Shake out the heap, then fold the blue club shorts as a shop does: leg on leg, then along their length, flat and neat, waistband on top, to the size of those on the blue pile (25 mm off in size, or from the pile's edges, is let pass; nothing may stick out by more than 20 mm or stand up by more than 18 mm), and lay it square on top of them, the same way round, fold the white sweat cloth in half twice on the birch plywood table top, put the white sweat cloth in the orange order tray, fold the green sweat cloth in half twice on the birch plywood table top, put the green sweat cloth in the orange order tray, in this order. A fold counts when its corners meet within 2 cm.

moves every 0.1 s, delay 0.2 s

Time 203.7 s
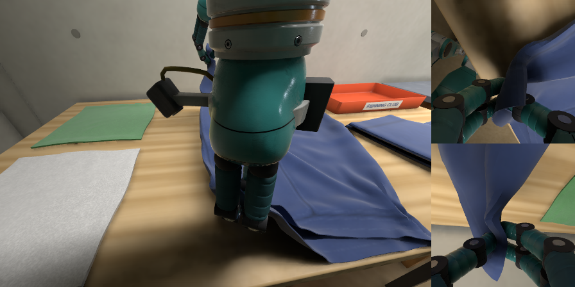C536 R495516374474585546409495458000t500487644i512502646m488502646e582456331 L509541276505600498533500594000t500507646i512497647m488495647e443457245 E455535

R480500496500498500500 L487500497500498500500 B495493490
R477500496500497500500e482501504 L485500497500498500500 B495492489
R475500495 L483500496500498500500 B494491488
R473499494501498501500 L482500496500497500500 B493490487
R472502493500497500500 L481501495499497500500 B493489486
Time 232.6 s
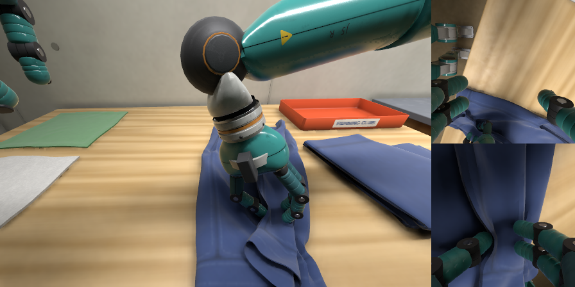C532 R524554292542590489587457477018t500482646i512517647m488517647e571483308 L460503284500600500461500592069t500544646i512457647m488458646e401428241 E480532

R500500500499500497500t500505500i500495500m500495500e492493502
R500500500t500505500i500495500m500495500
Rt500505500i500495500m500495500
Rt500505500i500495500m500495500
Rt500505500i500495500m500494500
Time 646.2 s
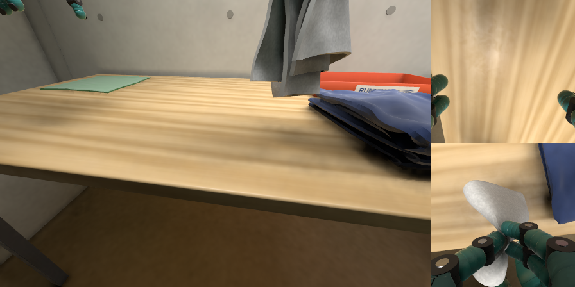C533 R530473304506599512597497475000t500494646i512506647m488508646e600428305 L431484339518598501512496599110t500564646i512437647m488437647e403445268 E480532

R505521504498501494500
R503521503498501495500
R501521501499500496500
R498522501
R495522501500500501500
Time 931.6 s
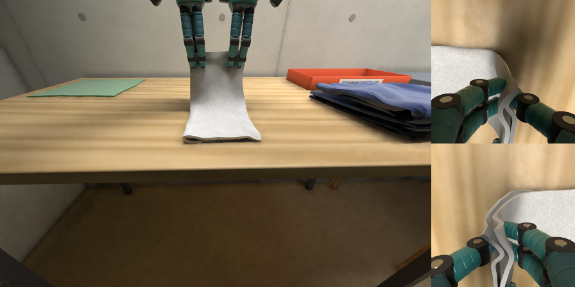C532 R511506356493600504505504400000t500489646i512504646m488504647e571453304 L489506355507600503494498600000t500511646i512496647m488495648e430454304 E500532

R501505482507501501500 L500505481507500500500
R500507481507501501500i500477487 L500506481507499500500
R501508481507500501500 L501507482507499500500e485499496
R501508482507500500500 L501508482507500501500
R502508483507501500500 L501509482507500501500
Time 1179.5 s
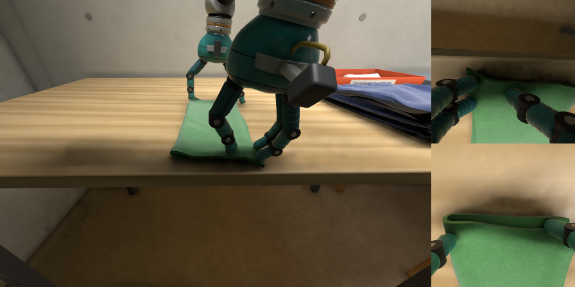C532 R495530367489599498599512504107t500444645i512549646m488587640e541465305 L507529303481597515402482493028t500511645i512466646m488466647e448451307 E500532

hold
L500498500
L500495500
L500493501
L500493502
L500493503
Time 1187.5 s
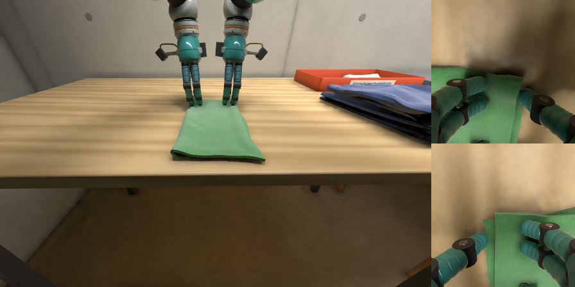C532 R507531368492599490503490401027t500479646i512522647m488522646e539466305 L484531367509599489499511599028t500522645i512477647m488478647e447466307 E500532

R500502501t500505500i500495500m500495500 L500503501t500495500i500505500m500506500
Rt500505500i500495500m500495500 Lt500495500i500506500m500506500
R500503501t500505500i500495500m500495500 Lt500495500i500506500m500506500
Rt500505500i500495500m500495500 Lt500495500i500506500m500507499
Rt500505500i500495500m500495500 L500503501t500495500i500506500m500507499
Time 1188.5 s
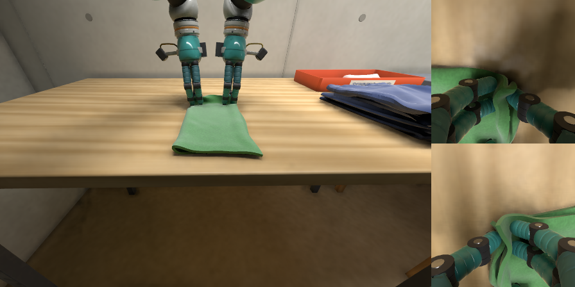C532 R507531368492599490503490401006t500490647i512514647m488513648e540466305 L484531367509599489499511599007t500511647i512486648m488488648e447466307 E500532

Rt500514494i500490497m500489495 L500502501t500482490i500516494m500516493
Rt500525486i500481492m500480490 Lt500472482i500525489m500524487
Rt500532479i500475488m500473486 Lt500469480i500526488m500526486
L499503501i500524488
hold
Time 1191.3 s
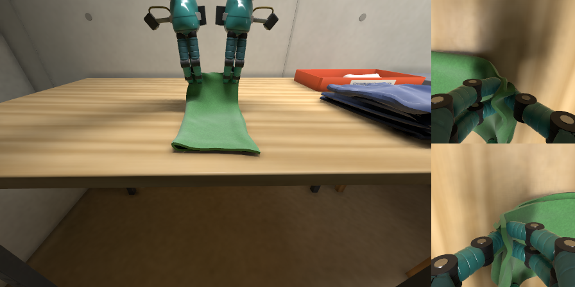C532 R507514360492599512502512401000t500493646i512510645m488510647e571452305 L485514359508599512497489599000t500508645i512490646m488491646e421454305 E500532

R501494479507500501500m500475487 L500494480506500500500
R501498486504500500500 L500498486504500500500
R500500494
hold
R500500500499500500500 L500500500
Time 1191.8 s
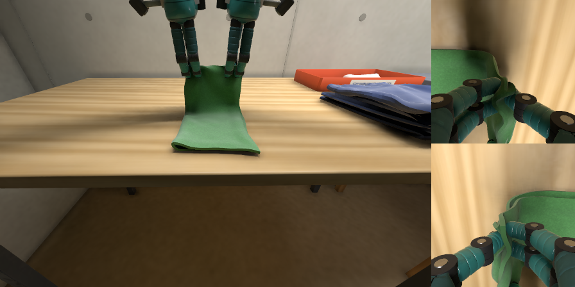C532 R507510351491596525501525403000t500493646i512510645m488510646e579448303 L485510350508597524496476597000t500508645i512491645m488492646e413451303 E500532

hold
hold
hold
B491500500
B477499500
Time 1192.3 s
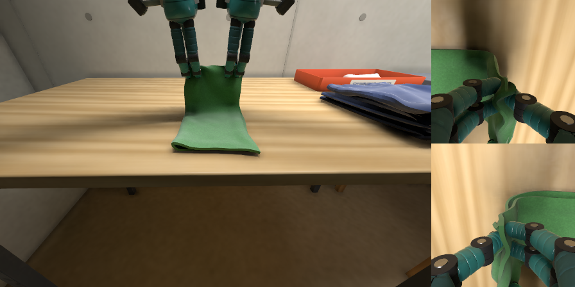C532 R507510350491597524501524403000t500493646i512510645m488510646e579448303 L485510350508597524496476597000t500508645i512491645m488492646e414451303 E500532

B464499500
B459499500
B466499500
B483499500
hold
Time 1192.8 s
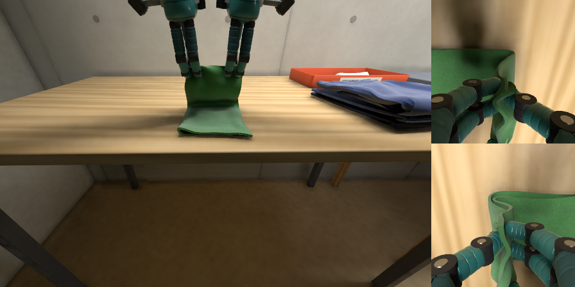C532 R509511343491597524501525403000t500493646i512510645m488510646e581450296 L487512342508597524497476597000t500508645i512491645m488492646e415453296 E500532

hold
hold
hold
hold
hold
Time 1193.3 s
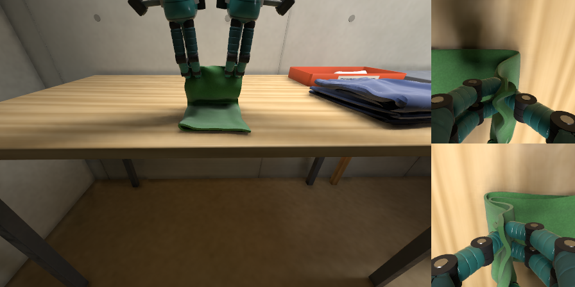C532 R508509343491597524501524403000t500493646i512510645m488510646e580447296 L485509342508597524496476597000t500508645i512491645m488492646e414450295 E500532

hold
hold
hold
R500501497502500500500 L500501496502500500500
R501504493504501500500 L500503493504500500500
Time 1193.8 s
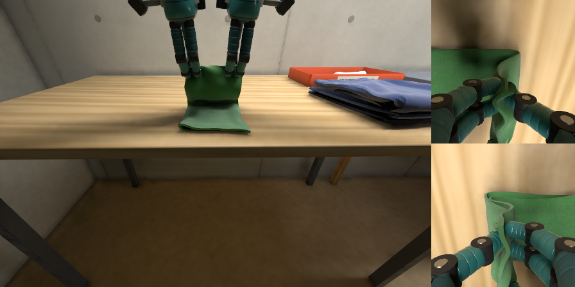C532 R508509344491597524501524403000t500493646i512510645m488510646e580447296 L486509343508597524496476597000t500508645i512491645m488492646e414450295 E500532

R501506488507502500500 L501505489507500500500
R501507486509502500500 L501506486509499500500
R501508485510501500500 L501508485509499500500
R502509485510501500500 L501509486509500500500
R502510485510502501500 L500510486509500500500
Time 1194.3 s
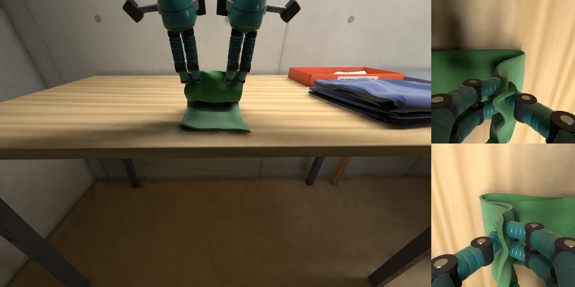C532 R508513337492592539499539408000t500493646i512509645m488510646e584447295 L486512336507592538495462593000t500508646i512491645m488492646e410451294 E500532

R501510486510502501500 L500510486510500500500
R502511486510502500500 L501510487511500500500
R502511487510502500500 L501511488511500500500
R501510490509502500500i500480491 L501510491509500500500
R500507493506502500500 L500507493506500500500
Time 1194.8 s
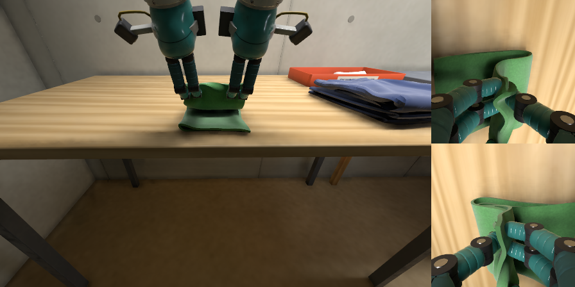C532 R509517331492584554496554416000t500493646i512509644m488509646e586451295 L486517330508584553496447585000t500508646i512491645m488492646e409454294 E500532

R500503496503501500500 L500503497t500470480
hold
hold
hold
R500500499502500499500 L500499498502500500500
R500499497503500499500 L499498497503500500500
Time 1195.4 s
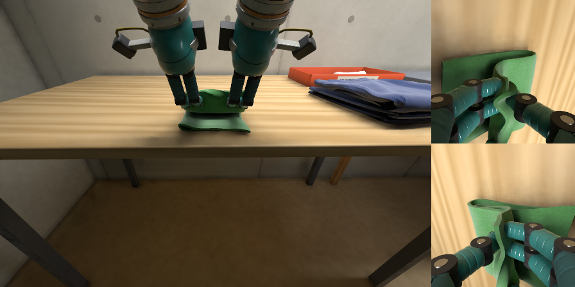C532 R509519329493580559494559419000t500492646i512509644m488509646e585453295 L487519329508581558496442582000t500508646i512491645m488492646e409456294 E500532

R500498495504501500500e497498501 L498499495504500500500
R500498494505502500500 L498499495506500500500
R500499494506502500500 L499499495506500500500
R500500494505501500500 L499499495506500500500
R500501494504501500500 L499500495505501500500
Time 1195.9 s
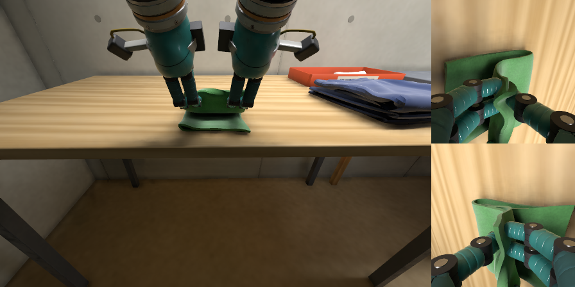C532 R509518327495576565493564424000t500492646i512508644m488509646e583453296 L486518327508577564496436577000t500508646i512491645m488493646e409457294 E500532

R500502494504502500500 L499501495504501500500
R500503495504502500500 L499503496504500500500
R500505495504501499500 L499505496504500500500
R500505496503501499500 L499505497503501500500
R500504498 L499504498
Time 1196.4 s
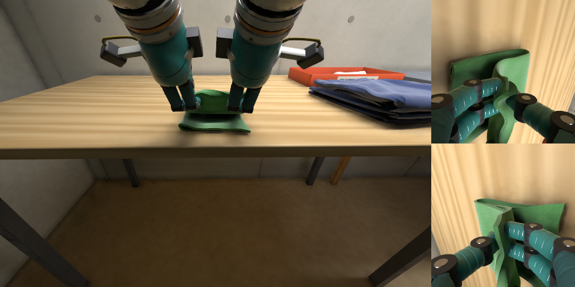C532 R509519324496571571491570429000t500492646i512508644m488509646e581456297 L486519324508571570496430571000t500508646i512491645m488493646e409460294 E500532

L499502499501500500500
hold
hold
hold
R500498502499500500500 L499497503498500500500
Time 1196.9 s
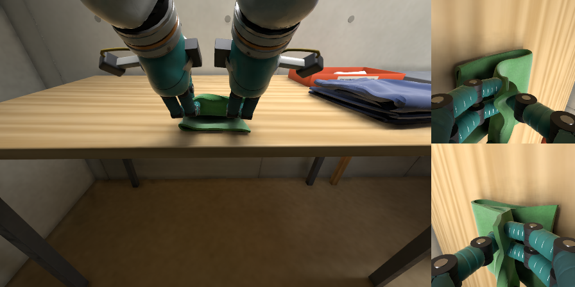C532 R509520323497569572491572431000t500492646i512508644m488509646e580457297 L486520323509569572497428570000t500508646i512491645m488493646e409461294 E500532

R501495505497499500500 L499495506496499500500
R501492509494499501500 L500493509494499500500
R502491512492499501500 L500492511492499500500
R501490513491498500500e509484496 L499491512492500500500e498483499
R501490513491498500500e508484496 L499490513491500500500e498484499
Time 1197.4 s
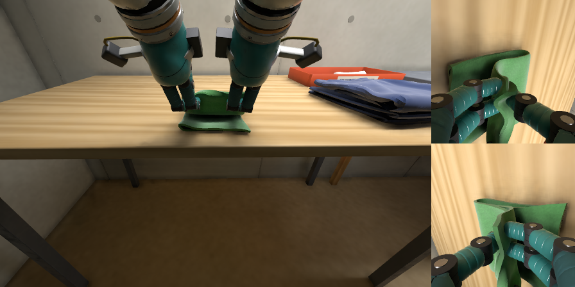C532 R509518326496575566492566425000t500492646i512508644m488509646e583454296 L486518327508575565496435576000t500508646i512491645m488493646e408457294 E500532

R501490513492498501500 L499490513491499500500e500487499
R501490514492498501500 L500491513491499500500
R501491514491498500500 L499491513491500500500
R500492513491498500500 L499491512491500500500
R500493511493499500500 L499493511492500500500
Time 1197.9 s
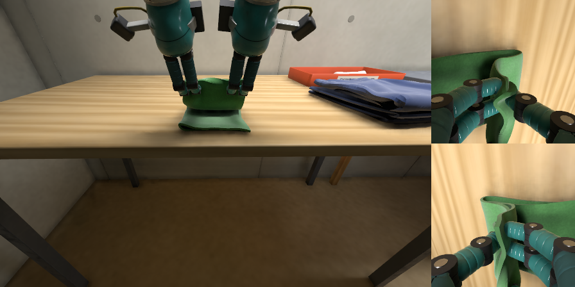C532 R509513333493584553495553415000t500492646i512509645m488509646e586447295 L486513333508585552496448585000t500508645i512491645m488492646e408450293 E500532

R501495509495499500500 L499495508494500500500
R501497505 L499497504
L499498502
hold
hold
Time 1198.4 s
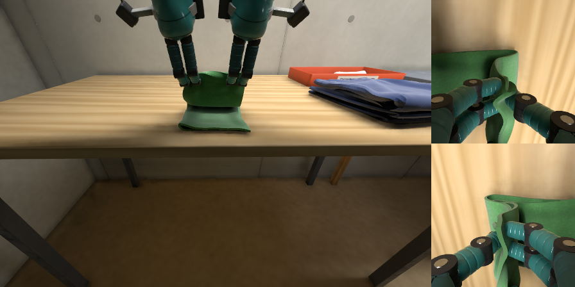C532 R509511336492588547496546412000t500492646i512509645m488509646e585446295 L486511336508589545496455589000t500508645i512491645m488492646e409449293 E500532

R501500497 L500500497501500500500
R501501493502501500500 L500501493502500500500
R501503489504502500500 L500503490504500500500
R501504487504502500500 L500504488505500500500
R500506487505502500500 L499506488506501500500
R500507488506502500500 L499508489507501500500
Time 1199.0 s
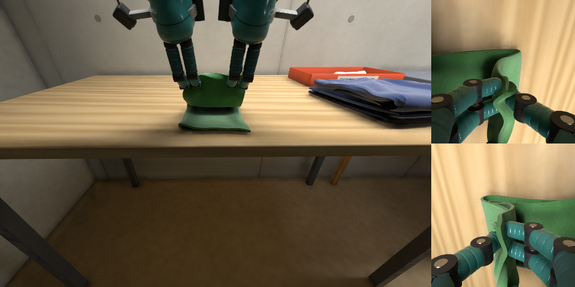C532 R509512332493586550494550414000t500492646i512509645m488509646e586447295 L486512332508586550497450587000t500508645i512491645m488492646e408450293 E500532

R500510489507502500500e496505502 L499510490508500499500
R501512489509502500500 L500512491509500499500
R501513490509502500500 L500513491509500500500
R500513490509502499500 L500513491509500500500
R500513491509501499500 L499513491508500500500
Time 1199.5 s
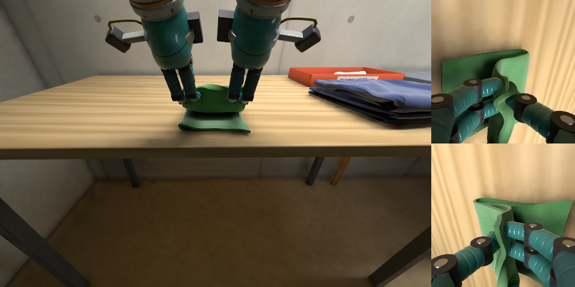C532 R509518326495578563491562422000t500492646i512508645m488509646e584451296 L486518327509578562497438578000t500508645i512491645m488493646e408455294 E500532

R499512492508501500500 L499512492507499499500
R500510493505501500500 L500510493506499499500
R500508495503500500500 L500507495
R500504497502500500500 L499504498501500500500
hold
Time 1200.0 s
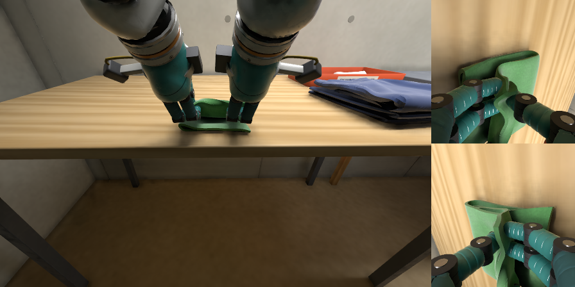C532 R509523323496570572491571430000t500492646i512508644m488509646e580458297 L486523323509570571496429571000t500508645i512491645m488493646e410462294 E500532

hold
L500500500
hold
R500501501 L499500500
R499501501500500499500 L498500501501500501500
R498500501
hold
R499500501 L499500500
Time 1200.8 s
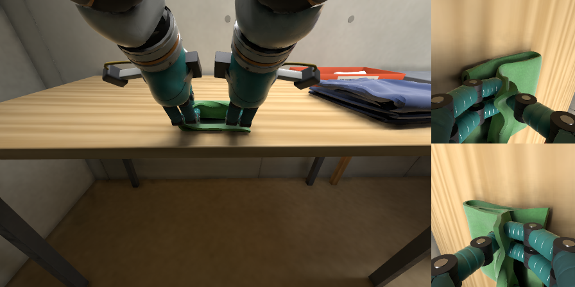C532 R508524323497569572491572431000t500492646i512508644m488509645e579459298 L485524324509570571497429570000t500508645i512491645m488493646e410462294 E500532

hold
hold
hold
Rt500498497i500498501m500499501
Rt500486499
Rt500485499
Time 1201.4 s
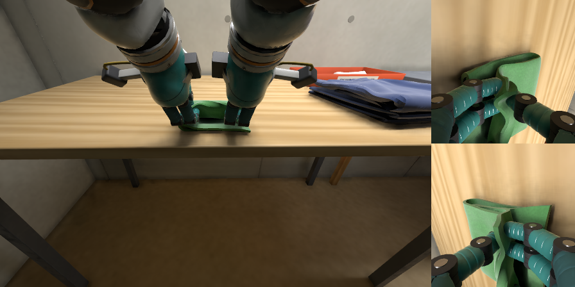C532 R508524323497569572491572431002t500489646i512507645m488508646e578459298 L485524324509569571497429570000t500508645i512491645m488493646e409462294 E500532

Rt500482500
Rt500483500
hold
Rt500494500
hold
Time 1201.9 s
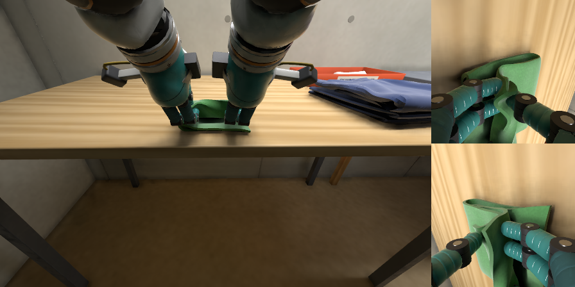C532 R508524323497569572491572431025t500465645i512506645m488508646e578459298 L485524324509569571497429570000t500508645i512491645m488493646e409462294 E500532

hold
hold
Lt500500497i500501502m500501500
Lt500516500
Lt500516500
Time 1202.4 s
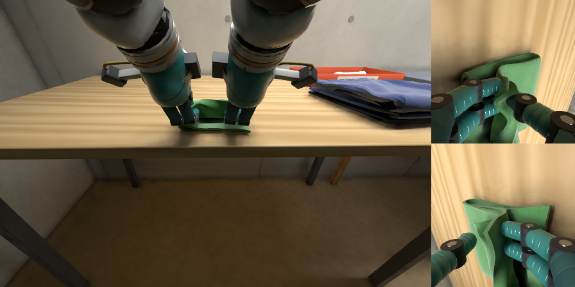C532 R508524323497569572491572431025t500465645i512506645m488508646e578459298 L485524324509569571497429570000t500509646i512492645m488493646e409462294 E500532

Lt500519500
Lt500516500
hold
Lt500505500
hold
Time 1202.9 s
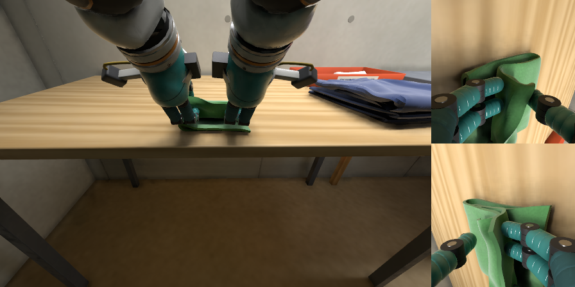C532 R508524323497569572491572431025t500465645i512506645m488508646e578459298 L485524324509569572497428570024t500534645i512492647m488494646e409462294 E500532

hold
hold
R500499497 L500499498
R499498494e496497501 L500498495
R498498492e495497501 L500497492
R498498490e495499501 L499497490
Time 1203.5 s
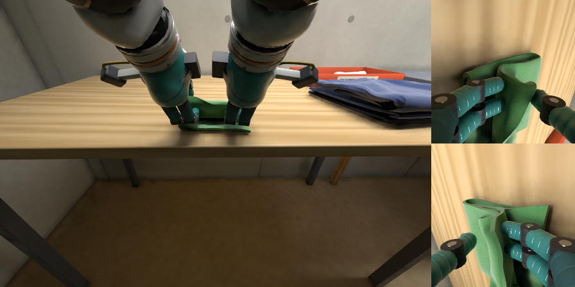C532 R508523322497569572491572431025t500465645i512506645m488508646e578458298 L485523323509569572497428570025t500535645i512492647m488494646e410462294 E500532

R499498488 L499498488
R501501503 L500501503
hold
hold
hold
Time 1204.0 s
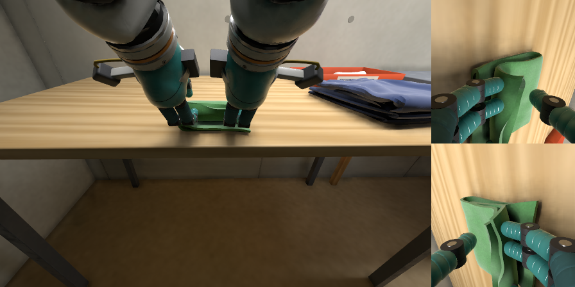C532 R508523321497569572491572431025t500465645i512506645m488508646e577458298 L485523321509569572497428570025t500535645i512492647m488494646e410462294 E500532

hold
hold
R500499500498500500500 L501500500498500500500
R500499500495499500500 L501499501495500500500
R500498501492499500500 L500498501492501501500
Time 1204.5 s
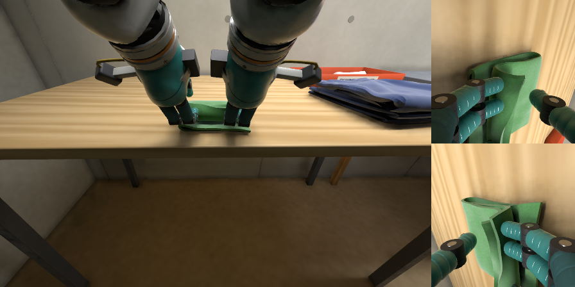C532 R508523320497570571491571430025t500465645i512506645m488508646e578458298 L485523321509570571497429571025t500535645i512492647m488494646e410462294 E500532

R501498502490499500500 L500498501489501501500
R501498502489499501500 L500498501488500500500
R501499501488499501500 L501498501488501500500
R500498501488499500500e506490498 L501498502489501501500
R500498501489499500500 L500498502489501501500
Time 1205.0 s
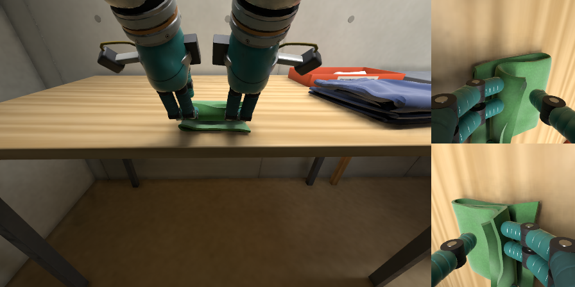C532 R508522321495582557492557418025t500465645i512506645m488508646e582455296 L485522321509582556498444583025t500535645i512492647m488494646e408457293 E500532

R500499501491499500500 L500499501491500500500
R500499501494499500500 L501499501493500500500
R500499500496499500500
hold
hold
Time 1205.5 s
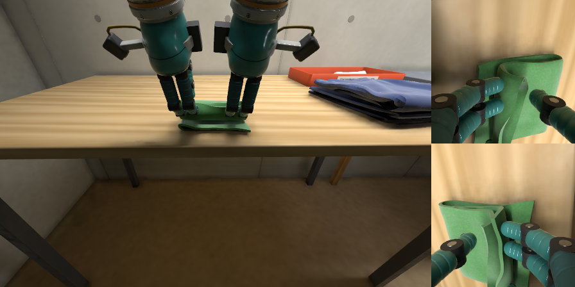C532 R508522321494590544494544410025t500465645i512506645m488508646e584452296 L486521322508590543499457590025t500535645i512492647m488494646e408454293 E500532

hold
R501501501498500501500t500504500i500524501m500522500 L500500501498500500500t500495500i500478500m500477501
R501501502496500501500t500498500i500530501m500525500 L500500502496500500500t500502500i500472500m500471501
R501500503494500500500m500524500 L499500503494501500500m500474500
R501500503492500500500t500497500 L499501503492501501500
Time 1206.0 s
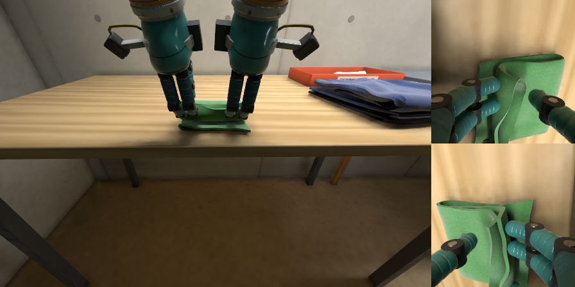C532 R508522321494591541494541409040t500466646i512523647m488523647e585452296 L486522322508591541499459591039t500533645i512477647m488478647e408454293 E500532

R500501503491499500500 L500502503490501500500
R500502502490499500500 L500502501489501500500m500498500
R500502500489499501500 L499502500489501501500
R500502499489499501500e499499500 L500502499490501501500
R501502497490500500500 L500502497490501500500
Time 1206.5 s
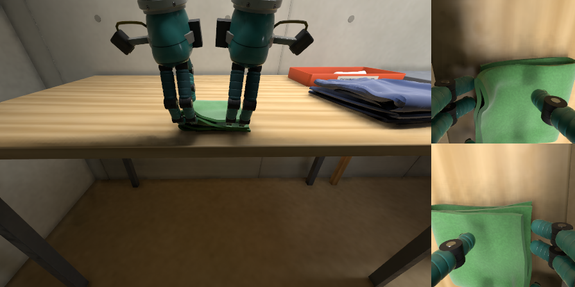C532 R508523321493597525495524403055t500463645i512536647m488535647e585452295 L485522322508597523502476597056t500537645i512465647m488464647e408454294 E500532

R500501495491500500500 L499502495490500500500
R500501493491499500500 L499501493491500500500
R500500492492499500500 L499500492492501500500
R499501491492499501500 L499500491492501501500
R499502492491499501500 L500501491491501501500
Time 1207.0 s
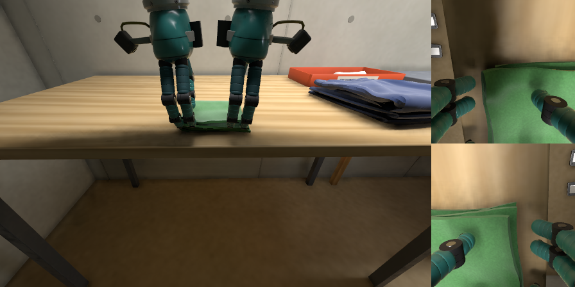C532 R508523318493599508496507400055t500463645i512536647m488535647e584453296 L485523319508599506503494600056t500537645i512464647m488464647e409455294 E500532

R500503493492500500500 L500503493492501500500
R500503495493500500500 L499504495493501500500e502501501
R499503496495499500500 L499504497495500500500
R500503498496500500500 L500503498497500500500
R500501499498500500500 L500502498498500500500
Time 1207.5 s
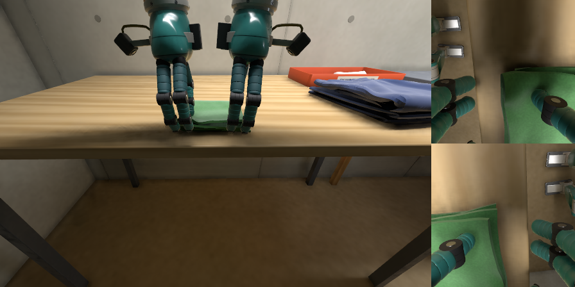C532 R508525314492599494497494400055t500463645i512536647m488535647e583455296 L485525315508599493504507600056t500537645i512464647m488464647e411456295 E500532

hold
R500500500
hold
L499499501
R501501499 L499497501
L500494501
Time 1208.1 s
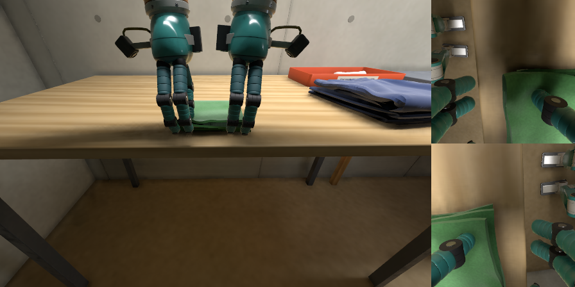C532 R508525314492599492497492400055t500463645i512536647m488535647e583455296 L485525315508599491504509600056t500537645i512464647m488464647e411457295 E500532

R502500498 L500491501
R503500497 L498489501
R503501497 L497489501
R502501497 L496490501
R502501496 L494491501
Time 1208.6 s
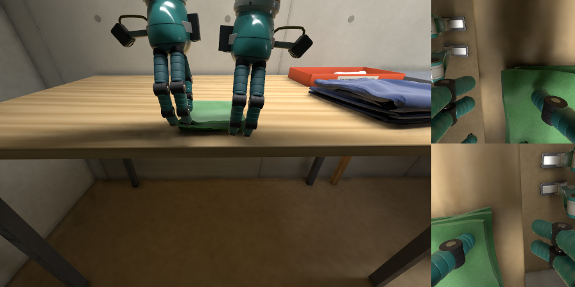C532 R509525313492599492497492400056t500463645i512536647m488535647e584455296 L484520315508599491504509600056t500537645i512464647m488464647e410454294 E500532

R502500496 L492491500
R502500496 L490492500
R502500497 L489494499
R502501498 L490496499
L492497500
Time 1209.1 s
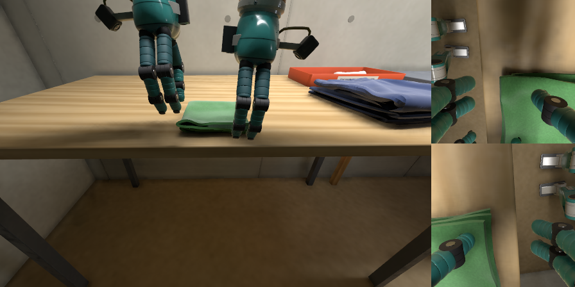C532 R510525311492599492497492400056t500463645i512536647m488535647e586455295 L479516315508599491504509600056t500537645i512464647m488464647e406452292 E500532

R501500499
hold
hold
hold
hold
R500502500
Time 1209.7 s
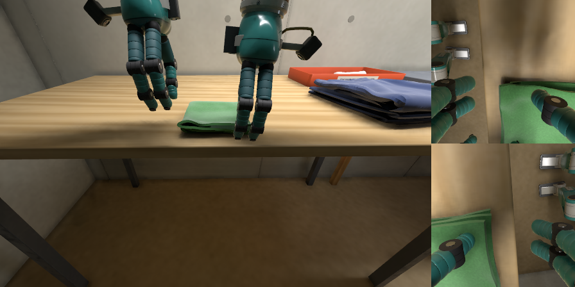C532 R510526311492599492497492400056t500463645i512536647m488535647e586455295 L477515315508599491504509600056t500537645i512464647m488464647e404452292 E500532

R500503500
R500504500
R500504500499499500500
R500505499
R500505499
hold
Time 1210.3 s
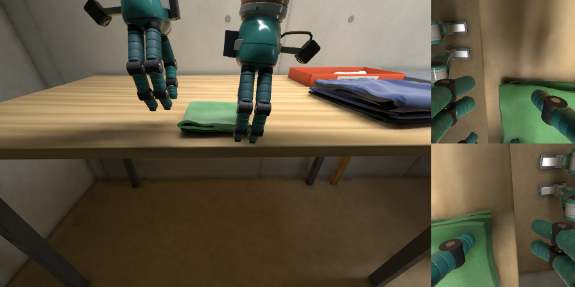C532 R510527310492599492498491400056t500463645i512536647m488535647e586456295 L477515315508599491504509600056t500537645i512464647m488464647e404452292 E500532

R500499500
hold
hold
hold
hold
